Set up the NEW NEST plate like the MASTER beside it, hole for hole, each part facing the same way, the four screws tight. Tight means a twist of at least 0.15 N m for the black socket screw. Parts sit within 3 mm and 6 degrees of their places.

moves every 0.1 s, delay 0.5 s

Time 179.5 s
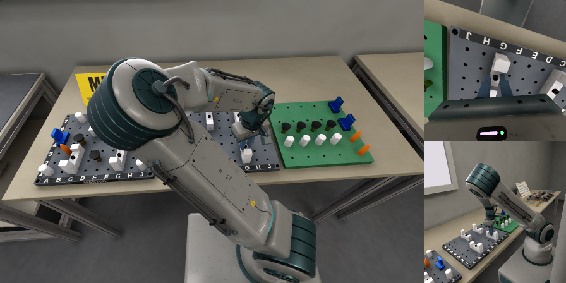C555 R529653347500600500413500450019e476549294 E499554

R500500500501447500500e527485498
R501499500501448500500
R500499500500448499500
R500500500500448499500
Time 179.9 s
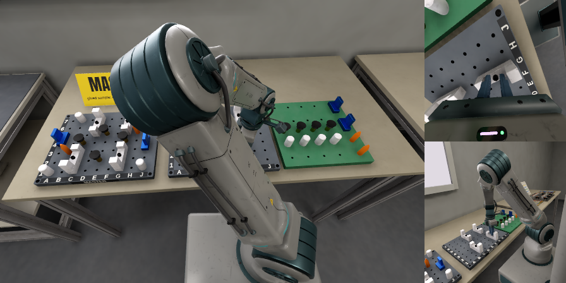C555 R529653347499600500483500401019e492537292 E499554

R500500500500448500500
R501500500500448500500
R500500500501448500500e518495499
R500500500501447500500
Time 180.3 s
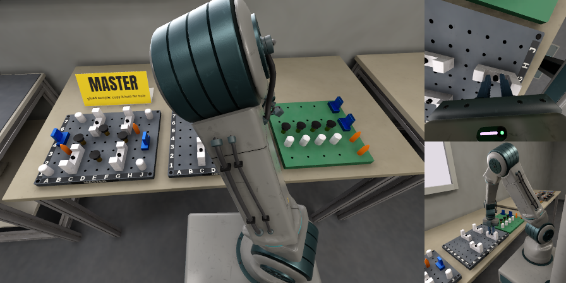C555 R529653347500600500549501413019e500533291 E499554

R500499499500447499500
R500499500500448499500
R500500500500448500500
R500500500500448500500
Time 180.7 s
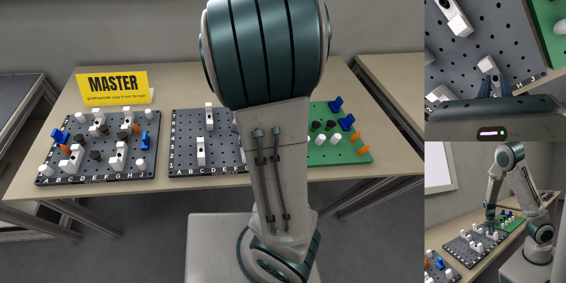C555 R529653347500600500598500481019e513529291 E499554

R501500500501447500500
R500500500501447500500e507499500
R500500500500449499500
R499500500500456499500
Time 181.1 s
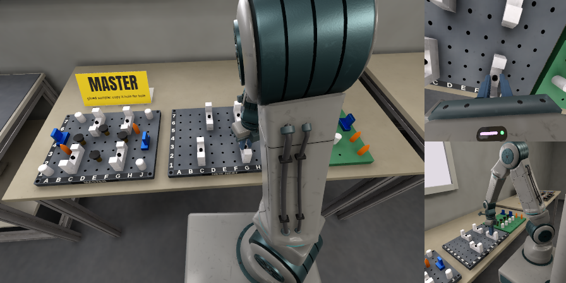C555 R529653347500600500588500547019e518527291 E499554

R500500500500467500481
hold
R500500500500502500500
R500500501500520500500
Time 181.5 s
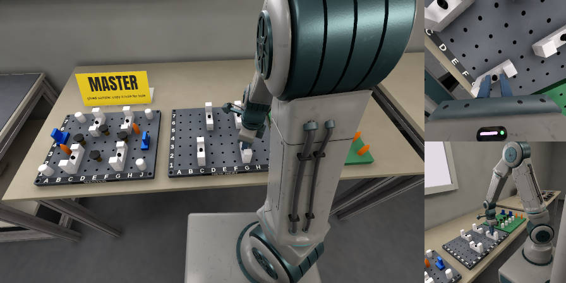C555 R529653347499600500530500595019e522526291 E499554

R500500501500534500500
R500500501500544500500
R500500501500550500500e490501499
R500500501500553500500
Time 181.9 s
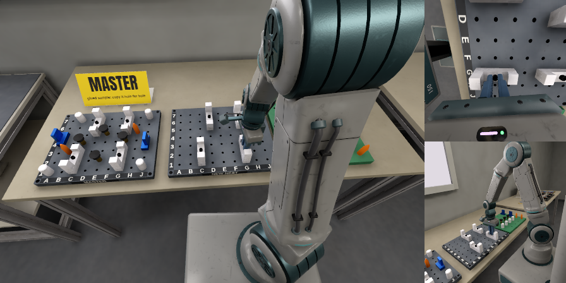C555 R529653347500600500482500598011e524526291 E499554

R500500501500554500500
R500500501500554501500e487502500
R500500501500553501500
R500500501500553500500
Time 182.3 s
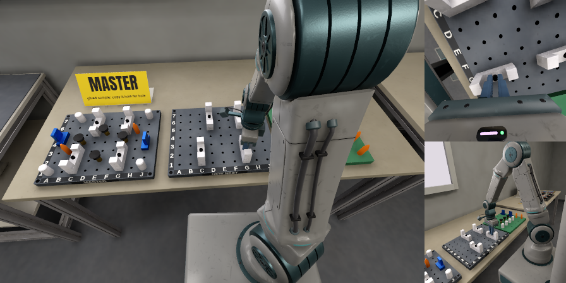C555 R529653347500600500525500597010e523527291 E499554

R500500501500554500500
R500500501500554500500e481505501
R501500501500554501500
R501500501500553501500
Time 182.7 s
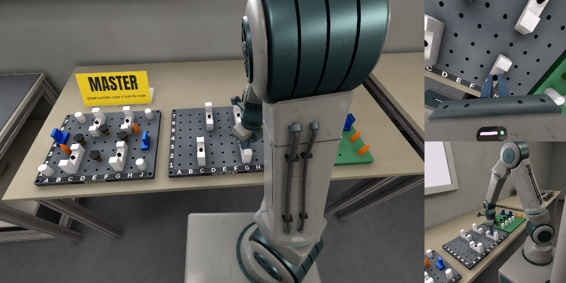C555 R529653347500600500585500552010e518527291 E499554

R501500501500553500500e475509501
R501500501500553500500
R501500501500554500500
R501500501499554500500e469515502
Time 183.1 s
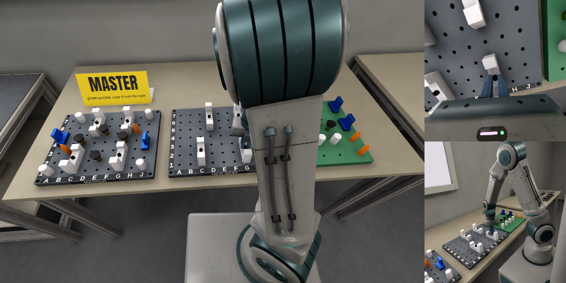C555 R529653347500600500597500477010e512529291 E499554

R501500501499553500500
R501500501500553500500
R501500501500553500500e467521503
R501500501500553500500
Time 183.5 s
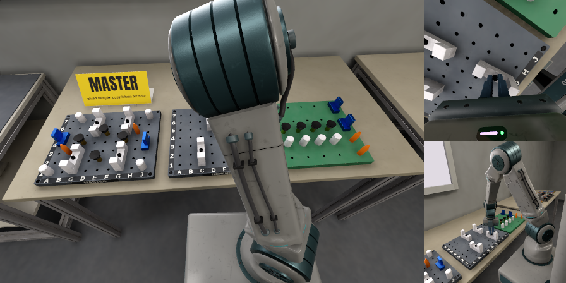C555 R529653347500600500554500416010e502532291 E499554

R501500501500553499500
R501500501499553500500
R501500501499553500500
R501500500500553500500e473528505
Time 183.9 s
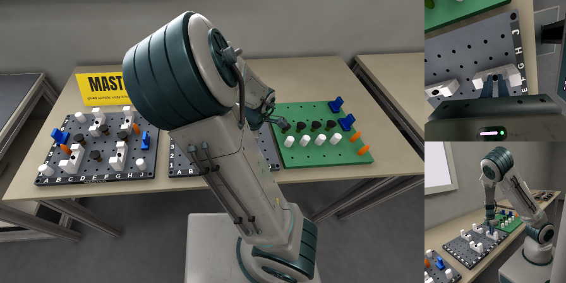C555 R529653347499600500479500402010e490538292 E499554

R500500500500551499500
R500500500500544499500
R500500500500534500500
R500500500500519500500
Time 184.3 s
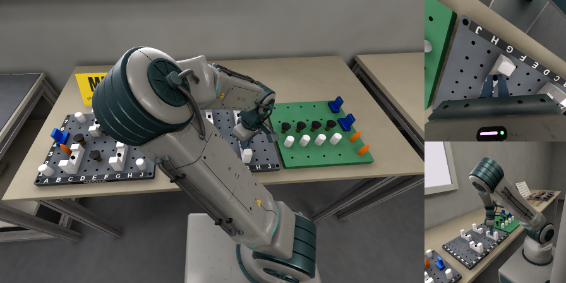C555 R529653347499600500416499445010e478548294 E499554

R500500500500507500500
hold
hold
R500500500500496500515
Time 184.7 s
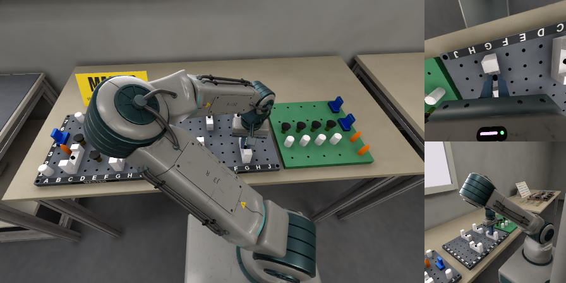C555 R529653347500600500401500515010e468558295 E499554

R500500500500491500509
R500501500500479500500
R501501500500467500500
R501500500500457500500e517480497
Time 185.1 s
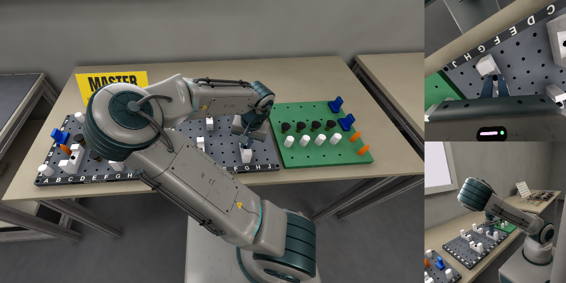C555 R529653347500600500405500532010e466561296 E499554

R500499500500450500500
R500499500501448500500
R500500500501448500500
R501500500501447499500e525478496
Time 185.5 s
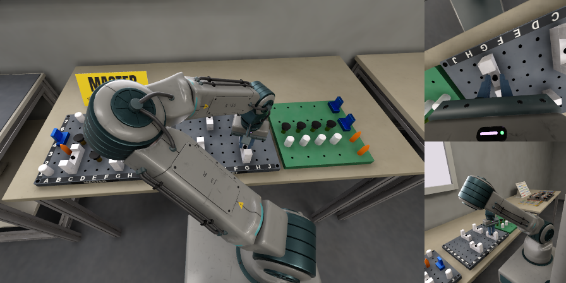C555 R529653347500600500401500517019e468558295 E499554

R500500500500447499500
R500500500500448500500
R500500501500448500500
R501499500501447500500
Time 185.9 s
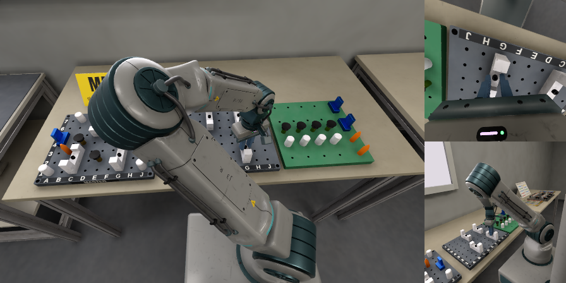C555 R529653347500600500414500450019e477549294 E499554

R500499500501447500500
R500500500500448500500e525488498
R500500501500448499500
R500500500501448499500
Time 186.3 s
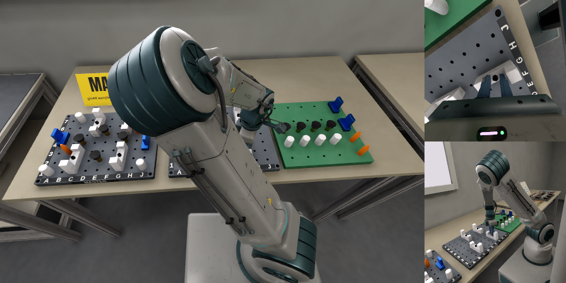C555 R529654347500600500473500404019e488540292 E499554

R501499499501448500500
R501500499500448500500
R500500500500448499500e515496501
R499500501500447499500
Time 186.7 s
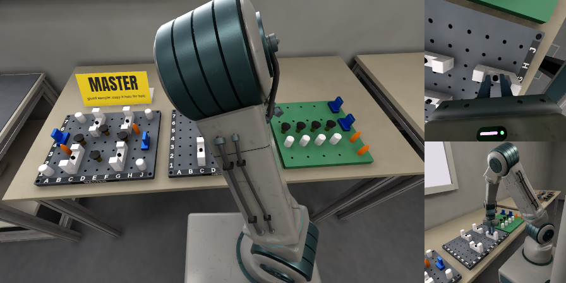C555 R529654347499600500549500413019e501533292 E499554

R499500500500447500500
R501500500500448500500
R501500500501448500500
R500500500501448500500
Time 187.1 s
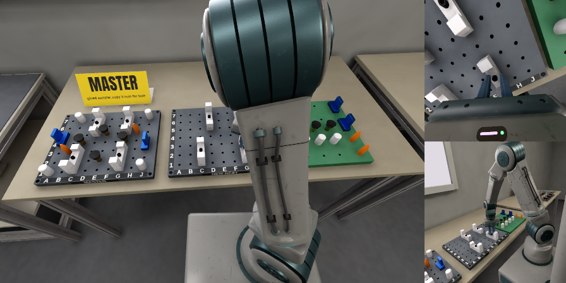C555 R529653347500600500598500481019e513529291 E499554

R500500500500448499500
R500500500500447499500e506499500
R500500500501449500500
R500500500500456500500
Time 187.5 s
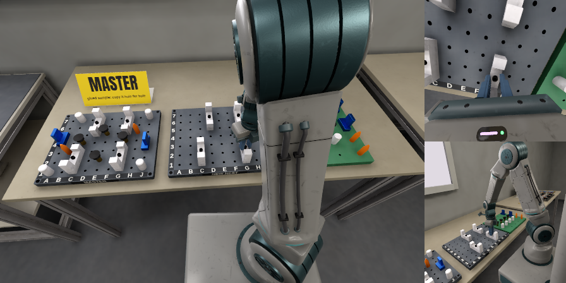C555 R529654347500600500583500555019e519527291 E499554

R500499500500467500481
R500500500
R500500500500501500500
R500500501500519500500
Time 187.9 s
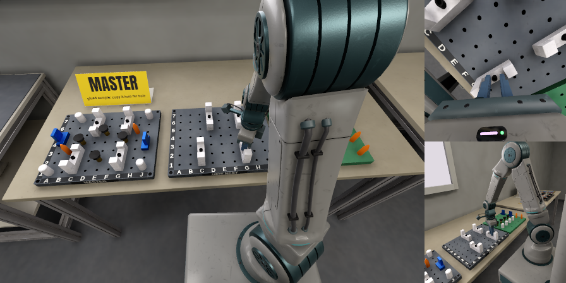C555 R529654347500600500521500598019e523527291 E499554

R500500501500534500500
R500500501500545500500
R500500501500551500500e489501499
R500500501500553500500
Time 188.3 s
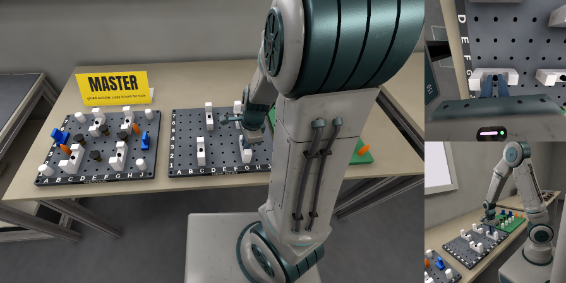C555 R529654347500600500483500598011e525526292 E499554

R500500501500554500500
R500500501500554501500e487502500
R500500501500554501500
R500500501500554500500
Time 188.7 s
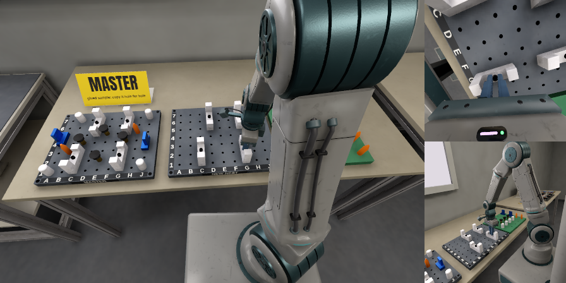C555 R529654347500600500525500597011e523527292 E499554

R500500501500554500500
R500500501500554501500e481505500
R500500501500553501500
R500500501500553500500
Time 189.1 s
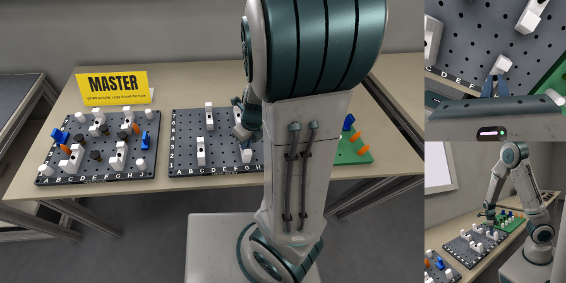C555 R529654347500600500585500552011e518527291 E499554

R500500501499554500500
R501500501499554500500e473511502
R501500501500553500500
R501500501500553500500e469514501
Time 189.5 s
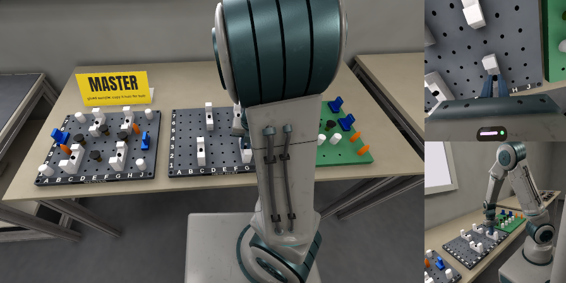C555 R529654347500600500597500477011e511529291 E499554

R500500501500553500500
R500500501500553500500
R500500501500553500500
R500500501500553500500e467523504
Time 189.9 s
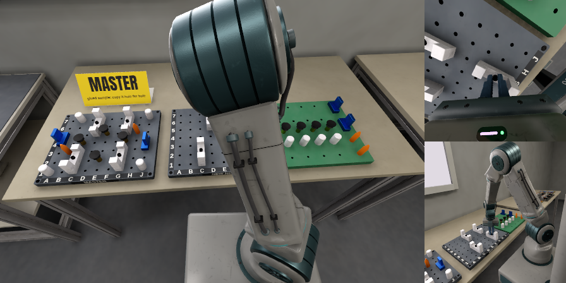C555 R529654347500600500545500411010e499533292 E499554

R500500500500553500500
R500500500499553500500
R500500500499553500500
R500500500499552500500
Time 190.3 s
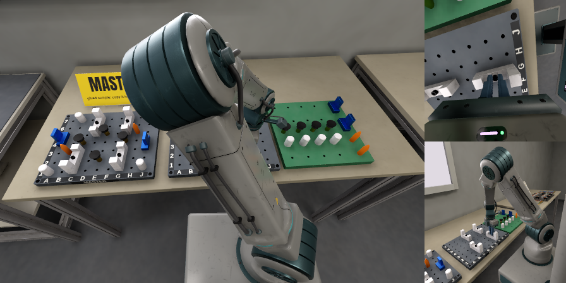C555 R529654347499600500469500405010e487540292 E499554

R500500500500551500500e477527505
R500500500500544500500
R500500500500534500500
R500500500500519500500
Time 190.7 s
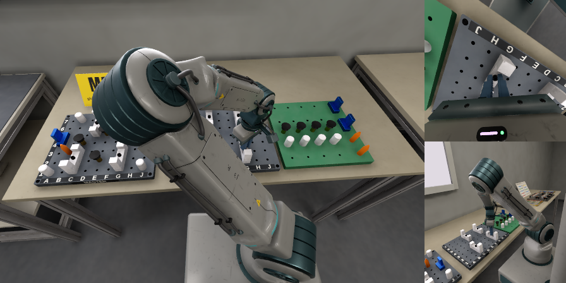C555 R529654347500600500416500446010e477548294 E499554

hold
R500500500500501500500
hold
R500500500500499500515
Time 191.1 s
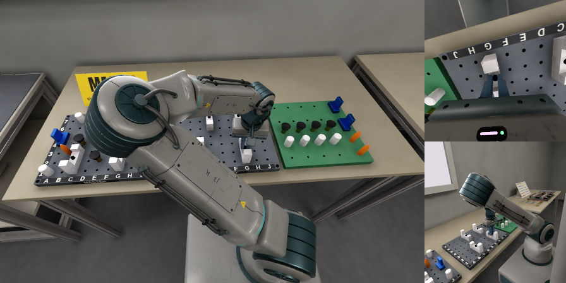C555 R529654347500600500402500521010e467560296 E499554

R500500500500496500509
R500501500500491500500
R500500500500479500500
R501500500500466500500
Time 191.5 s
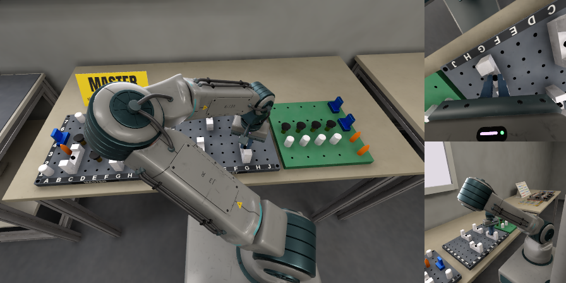C555 R529654347500600501405500532010e466561296 E499554

R501499500500455500500e516481496
R500500500500449500500
R500500500501447500500
R501499500501446500500
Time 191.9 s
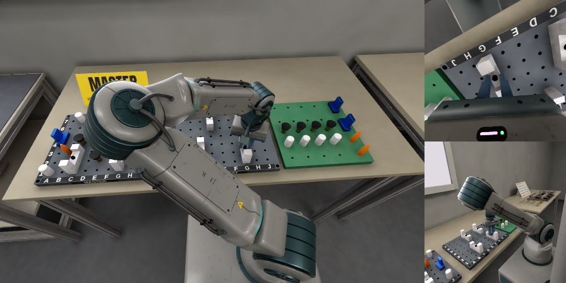C555 R529654347500600500403500526019e467560296 E499554

R501499500501446499500
R499500500501446499500
R500500500500446500500e528480497
R501500500500446500500
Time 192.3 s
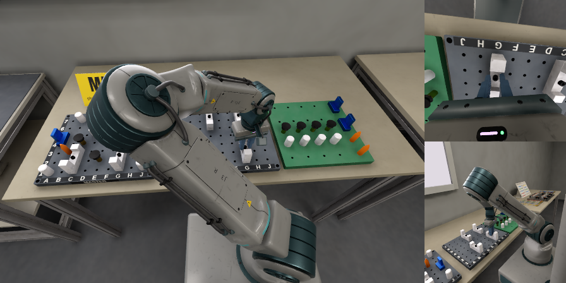C555 R529654347500600500406500465019e474552295 E499554

R500500501500446500500
R500499500501446500500
R500499500501447500500
R500500499500447499500e524490499
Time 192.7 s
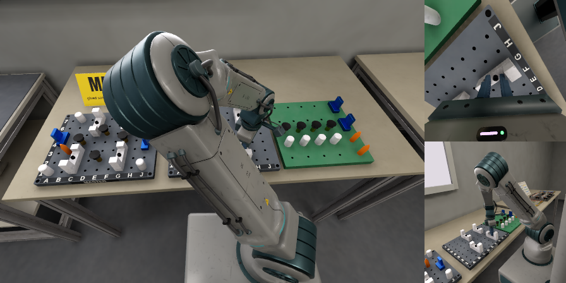C555 R529654347500600501459501409019e486541292 E499554

R500500500500446499500
R500500500501446500500
R501499500501446500500e519494500
R500500500500446499500
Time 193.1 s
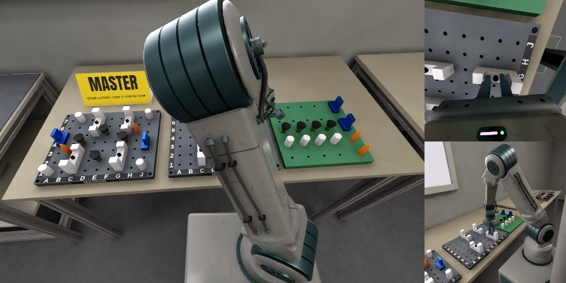C555 R529653347499600500546501411019e502532291 E499554

R499500500500446499500
R500500500500448500500
R501499500500455500500
R500500501501466500481
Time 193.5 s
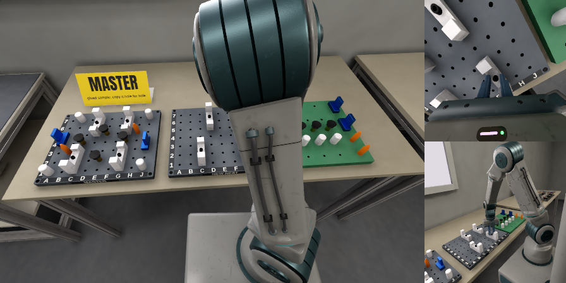C555 R529654347500600500592500461019e510529291 E499554

R500500500
R501500500500502500500
R501500500499521500500
R501500500499535500500e488503500
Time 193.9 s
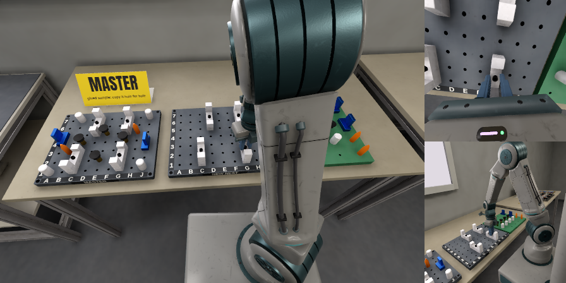C555 R529654347500600500589500546019e518528292 E499554

R501500500500546500500
R501500499500552500500
R501500499499555500500e481504501
R500500499499555501500
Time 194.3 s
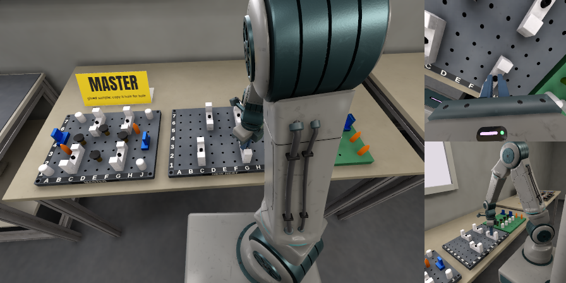C555 R529654347499600500580500559011e519527292 E499554

R500500499499555501500
R500500499499555500500e475509501
R500500499499555500500
R499500500499554500500e470513501
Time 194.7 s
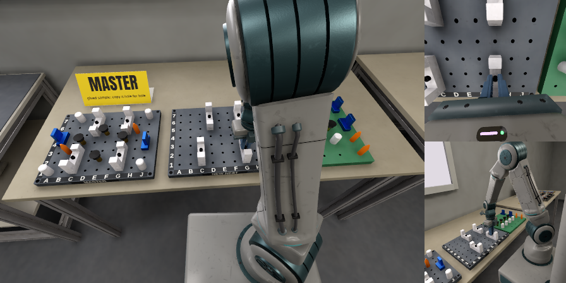C555 R529654347500600501600500495010e512529291 E499554

R499500500500554501500
R499500500500555500500e468517502
R499500500500555500500
R499500500500553500500
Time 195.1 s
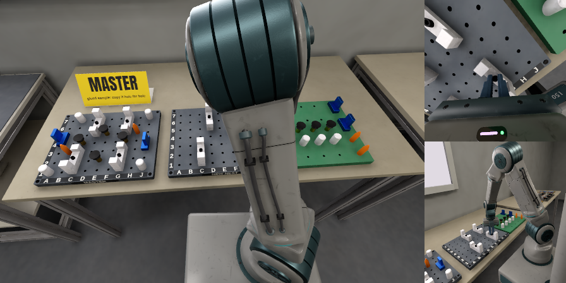C555 R529654347500600500565500424010e502532291 E499554

R499500501500545501500e473519504
R499501501500535501500
R499500501500520500500
R499500501500507500500
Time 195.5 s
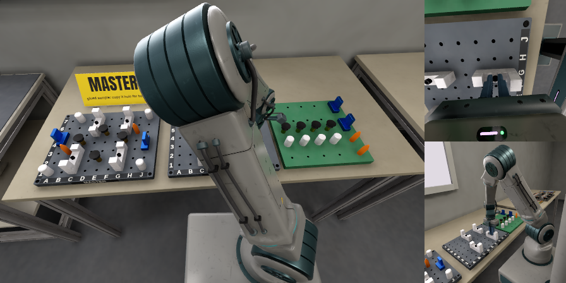C555 R529654347500600500500500400010e493537292 E499554

hold
hold
R499501501500508500500
R500501500500517500500
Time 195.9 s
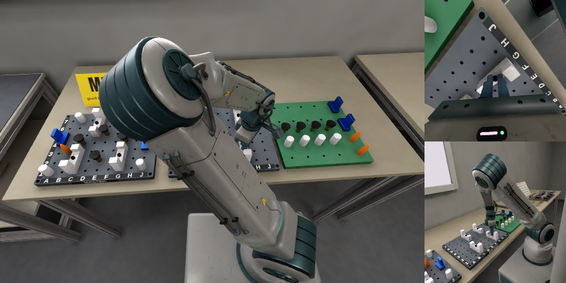C555 R529654347500600500438500421010e481544293 E499554

R500501500500521501500
R500501500500521501500
R500501500500521500500
R500501500500521500500
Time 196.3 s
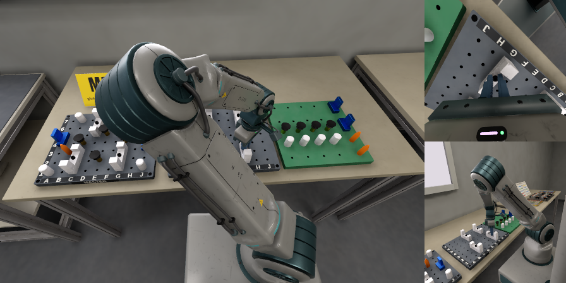C555 R529654347500600500433500426010e480545293 E499554

R500501500499521500500
R500501500499522500500
R500501500500522500500e489513503
R501501500500521500500
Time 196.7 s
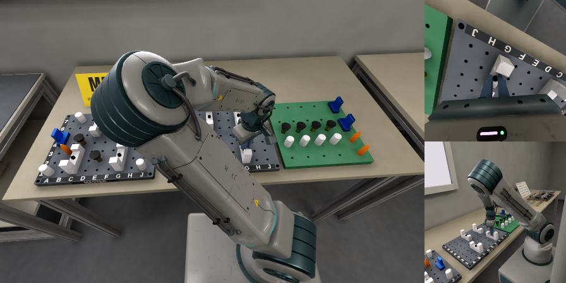C555 R529654347500600500413500451010e476549294 E499554

R500500500500498500500
hold
hold
hold
